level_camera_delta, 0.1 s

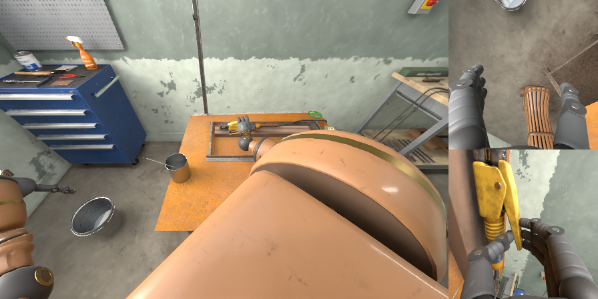R 117 554 741, 5 16 99, -24 -96 16, 7, tips 0 -22 144, 23 1 144, 0 2 145, -23 2 145. L -628 518 207, 0 100 0, 70 0 71, 126, tips 0 76 145, 23 -74 147, 0 -74 147, -23 -74 147. Camera 662, 0 74 67, 100 0 0

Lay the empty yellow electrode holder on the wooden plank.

R500504499500500500493t500524490i500492496m500487493r500488494 L500500499
